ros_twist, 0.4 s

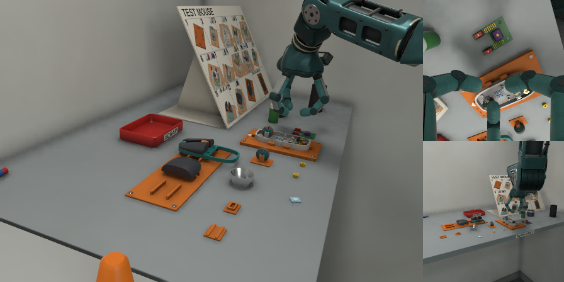R 197 -389 61, 0 0 -100, 17 98 0, 33, tips 0 -25 136, 21 12 137, -22 13 137. Base. Camera 633 317 307, -31 -87 -38, -95 30 8

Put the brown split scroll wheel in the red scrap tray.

twist: {linear: {x: 0.082, y: 0.021, z: -0.003}, angular: {x: 0.00, y: 0.00, z: 0.00}}
gripper: {position: 0.033}
thumb: {thumb_x: 0.000, thumb_y: 0.000, thumb_z: 0.000}
index: {index_x: 0.000, index_y: 0.000, index_z: 0.000}
middle: {middle_x: 0.000, middle_y: 0.000, middle_z: 0.000}
cmd_vel: {linear: {x: 0.000, y: 0.000}, angular: {z: 0.000}}
